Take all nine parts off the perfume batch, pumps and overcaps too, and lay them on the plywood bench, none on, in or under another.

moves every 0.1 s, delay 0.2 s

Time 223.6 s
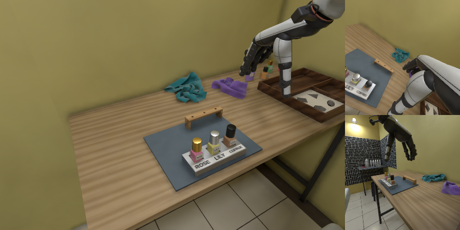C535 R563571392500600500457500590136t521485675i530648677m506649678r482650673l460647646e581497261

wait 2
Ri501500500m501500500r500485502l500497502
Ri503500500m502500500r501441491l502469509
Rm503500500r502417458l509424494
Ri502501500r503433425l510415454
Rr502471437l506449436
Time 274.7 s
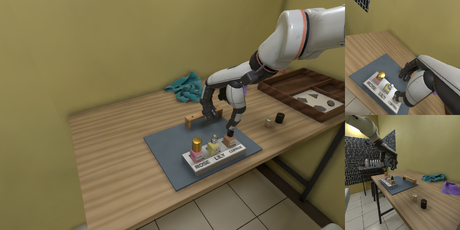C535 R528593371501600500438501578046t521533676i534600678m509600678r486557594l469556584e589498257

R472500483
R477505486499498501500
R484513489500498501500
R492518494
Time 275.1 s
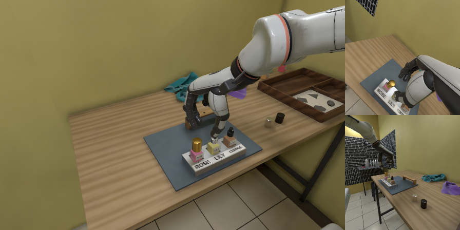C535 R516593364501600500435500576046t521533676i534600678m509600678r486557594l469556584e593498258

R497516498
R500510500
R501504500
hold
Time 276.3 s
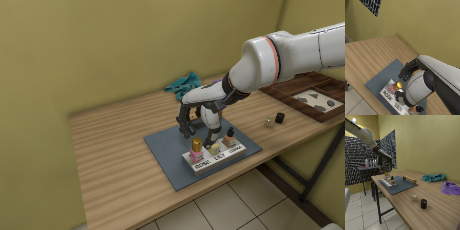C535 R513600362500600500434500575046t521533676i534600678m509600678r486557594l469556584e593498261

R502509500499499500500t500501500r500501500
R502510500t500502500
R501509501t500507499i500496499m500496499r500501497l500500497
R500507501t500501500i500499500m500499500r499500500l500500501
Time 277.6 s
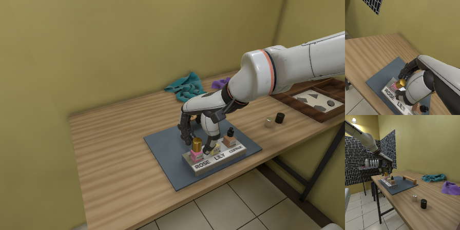C535 R513607362500600499433501575038t521536677i534596678m509597678r486557594l469556585e590497264

Rt500504500i500493500m500494500
Rt500504500i500493500m500494500
Rt500499500i500499499m500494499
Rt500506498i499495498m500497498r500500499l501500499
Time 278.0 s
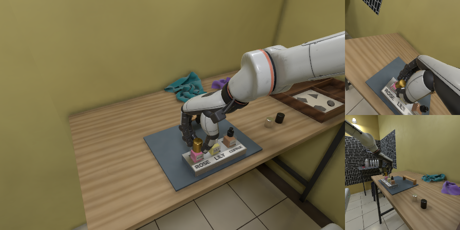C535 R513607362500600499433500575024t522543677i534588679m509588678r486557594l469556585e590497264

Rt501515496i498493497m500495497r500500496l501500496
hold
Ri499493498r500500496l501501496
Rr500500496l501501496
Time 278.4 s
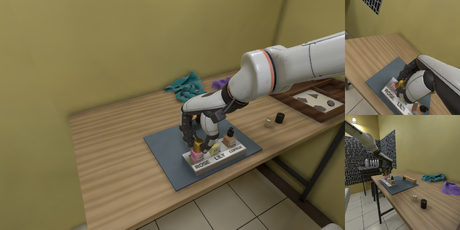C535 R513607362500600499434500575021t521544676i534586678m509586678r486557592l470556583e590497264

Rm499495498r500500496
Rr500501496l500501497
Rr500501496l500501497
hold
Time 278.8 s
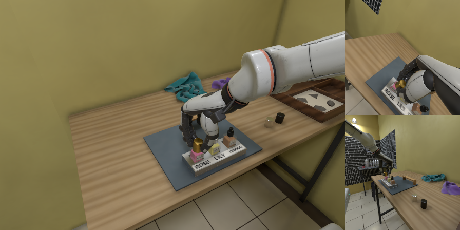C535 R513607362500600499434500575020t521545676i534586678m509586678r486557587l470557578e590497264

Rt501512497r499501496l500501497
hold
R500499500500497500500
R500499500500494500500r500502499l500501499
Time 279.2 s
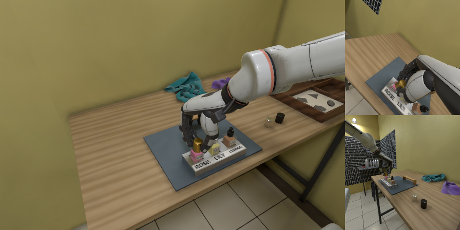C535 R513607362500600499434500575020t521545676i534587678m508586678r486558582l470558575e590497264

R500499500500492500500
R500499500500492500500
R500499500500492501500r499502499
R500498500499492501500
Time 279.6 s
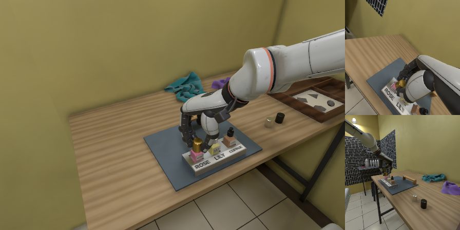C535 R513607362500600499428501569020t522545676i534587678m508585678r486560580l469560573e590497264

R500498500499492500500i498491497m500496498
R500498500500492500500t499513496
R501498500500492501500t499515495i498490497m500495498
R501498499500492501500t499517495i498488497
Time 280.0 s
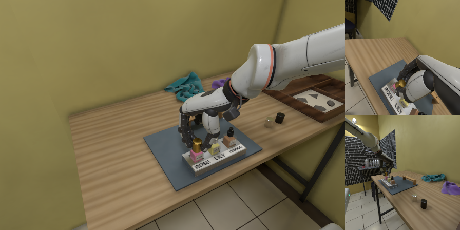C535 R513607363500600499420501560020t523545677i534587678m508585677r485561579l469560572e588496266

R501498499500492500500i498487496m500494498
R501498499500492500500
R500498499499492500500t498516495
R500498499499492500500
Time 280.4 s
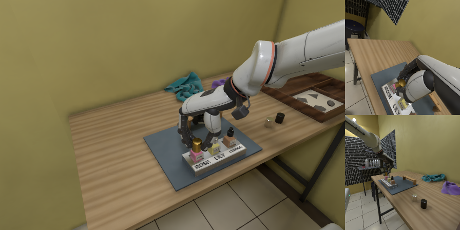C535 R513606362500600500414500550019t523546676i534588679m508585678r485561579l469560572e586496267

R501498500500492500500
R501499500500492501500
R501499500500492501500
R501499500499492500500t504517495i498490497m500493497
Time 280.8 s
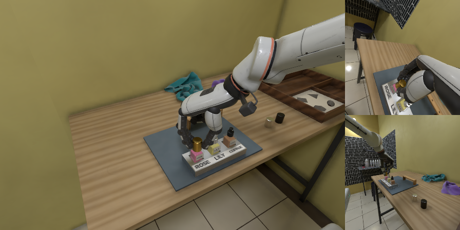C535 R513606362500600500408500540019t519546676i534586678m508586678r485561579l469560572e585496270

R501499500499492500500
R501499500500492500500
R500499500500493500500
R500499500499493500500
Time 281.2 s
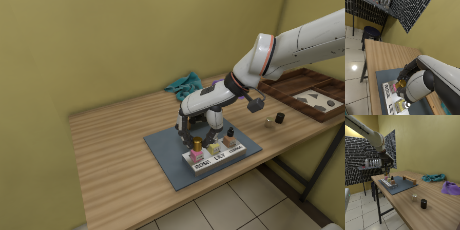C535 R513606362500600499404500528019t519546676i534586678m508586678r485561579l469560572e583496273

R500499500499492500500
R500499500500492500500t504515496
R501499500500492500500t504516495i498489496
R501499500499493500500
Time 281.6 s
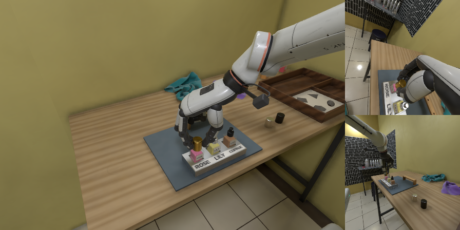C535 R513605362500600499401500516019t520546676i534586678m509586678r485561579l469560572e582495276

R501499500499496500500t504517495
hold
hold
hold
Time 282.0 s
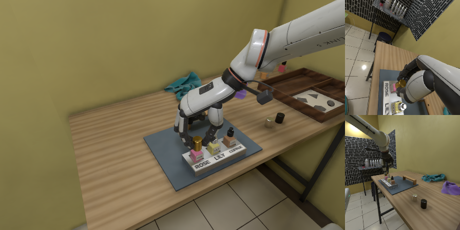C535 R513605362500600499400500506019t520546676i534586678m509586678r485561579l469560572e581495279

R500499500
R500496500
R501494500
R501494500
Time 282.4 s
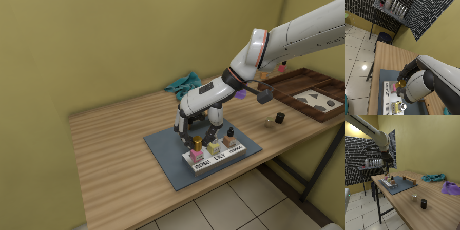C535 R513605362500600499400500507019t520546676i534586678m509586678r485561579l469560572e581495279

R501494499
R501494499
R501493499
R500493500
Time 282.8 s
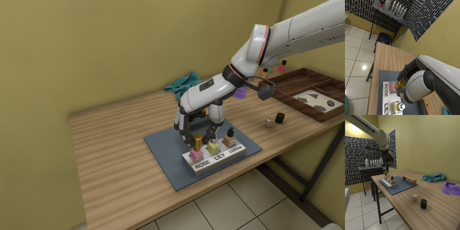C535 R513602362500600499400500507019t520546676i534586678m509586678r485561579l469560572e581495278

R500494500
R501494500
R501494500
R501494500
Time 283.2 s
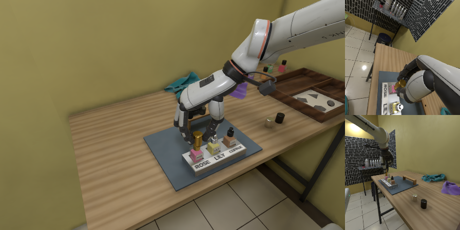C535 R513600362500600499400500507019t520546676i534586678m509586678r485561579l469560572e582495277

R501494499
R501494500
R500494500
R500495500t505517495
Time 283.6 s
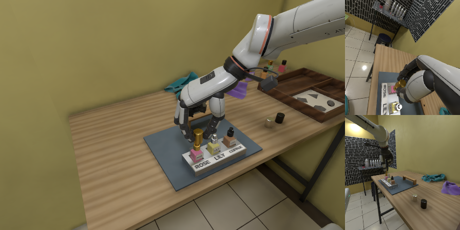C535 R513597362500600499400500507019t520546676i534586678m509586678r485561579l469560572e582495276

hold
hold
hold
R504494501
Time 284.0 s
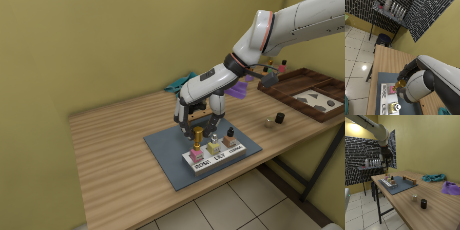C535 R513596362500600499400500507019t522545676i534586678m509585678r485561579l469560572e582495276

R508490503500501500500
R516491509501505500500
R523497514500510500500
R528500516500513500500
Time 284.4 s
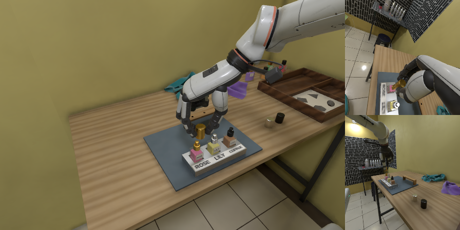C535 R515593363500600499400500508019t522545676i534586678m509585678r485561579l469560572e582495275

R530501517500513500500
R530500518500513499500
R530501518501513499500
R530501517501513499500
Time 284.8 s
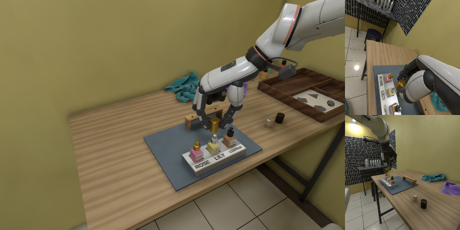C535 R527593370499600499404499526019t522545676i534586678m509585678r485561579l469560572e583496272

R530501517501513499500
R529501517501512499500
R528501516500512499500
R528502517500513499500
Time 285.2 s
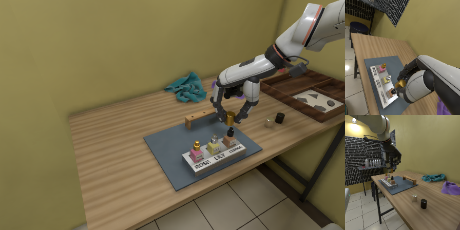C535 R540594378499600500411499545019t522545676i534586678m509585678r485561579l469560572e582496271

R527505519501512499500
R526509520501511499500
R526512520500510498500
R526513521501510498500
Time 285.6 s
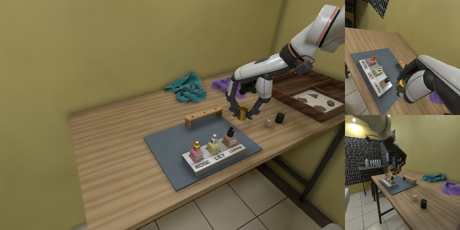C535 R552595386498600499420499561019t522545676i534586678m509585678r485561579l469560572e581496272

R524513520501510499500
R525513520501511499500
R525513520501510499500
R524513519501510500500
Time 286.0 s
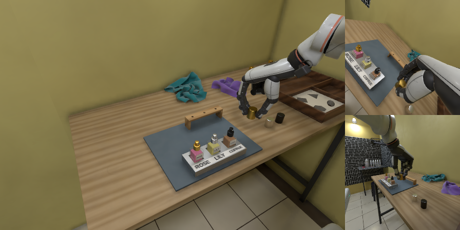C535 R563601394499600499431500572019t522545676i534586678m509585678r485561579l469560572e582495279

R522514517501510499500t502517495i497488496
R515518512501508499500
R509524508501506499500
R504530504501504499500
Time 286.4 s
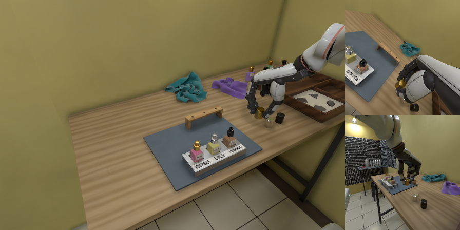C535 R573607402499600499442500582019t521545676i534586678m509585678r485561579l469560572e583496286

R500531501501503499500
R499525499501502499500
R499516499501502499500
R500508498501501500500
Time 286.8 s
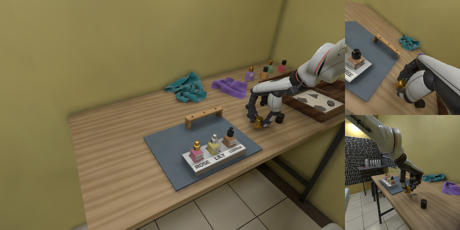C535 R575620404499600499447501585019t521545676i533586678m509585678r485561579l469560572e584497293

Rt502511497i499491497m500497499
R500499499
hold
hold
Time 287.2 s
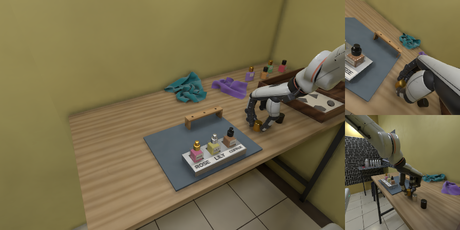C535 R575623404500600500448500586019t521545676i534586678m509585678r485561579l469560572e584497295

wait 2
R500500500
R500501500
R500501500
R500501500
R500501500
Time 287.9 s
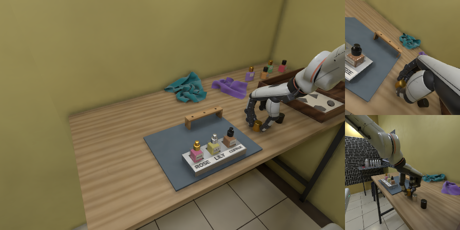C535 R575623404500600500448500585019t521545676i534586678m509586678r485561579l469560572e584497295

R500501500
R500502500
hold
R500501499
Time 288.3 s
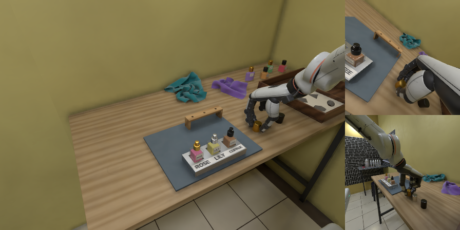C535 R575624404500600500448500585019t521545676i534586678m509586678r485561579l469560572e584497296

R500499499t503515496i498489497m500495498
hold
hold
hold
